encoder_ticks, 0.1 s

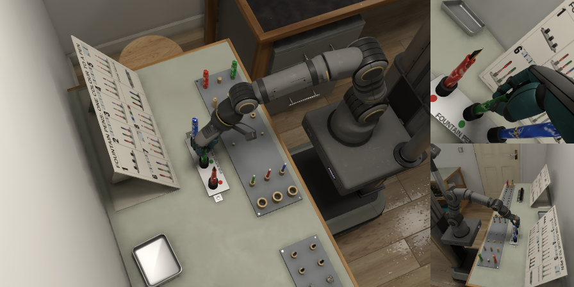R joints 2 12 -5 94 10 37 -15, 558 -25 956, 0 0 -100, 100 4 0, 0, tips 15 34 104, 19 51 106, 4 38 101. Torso joints 431. Base. Camera 776 476 2148, -19 -39 -90, -92 38 3
2070,2188,1993,3123,2167,2470,1880,0,15,34,104,19,51,106,4,38,101,431,0,0,2048

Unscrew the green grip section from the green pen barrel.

2154,2216,2047,3087,2304,2524,1623,0,14,62,88,16,28,95,4,37,102,431,0,0,2048
